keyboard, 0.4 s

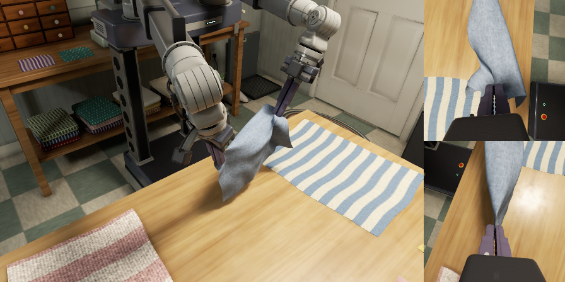R 17 441 533, 15 90 41, 78 14 -61, 2. L 179 441 727, -37 90 -22, -75 -14 65, 2. Camera 1417, 0 60 80, 100 -1 0

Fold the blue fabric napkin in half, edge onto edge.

R> d1 r16 w1 k1 x2 L> r17 i1 l1 z3
